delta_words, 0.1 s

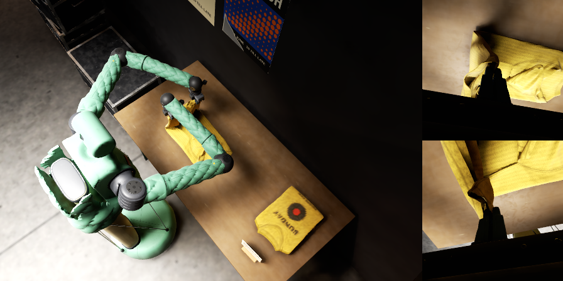R -309 1954 1135, -1 100 2, 58 2 -81, 3. L -147 1956 1249, -1 100 1, 59 2 -81, 3. Base. Camera 2184, -3 90 44, 100 3 0

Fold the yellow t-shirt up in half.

R right 23 down 1 near 31 tipleft 1 open 2 L right 22 down 1 near 30 tipaway 0 close 3 B500500500
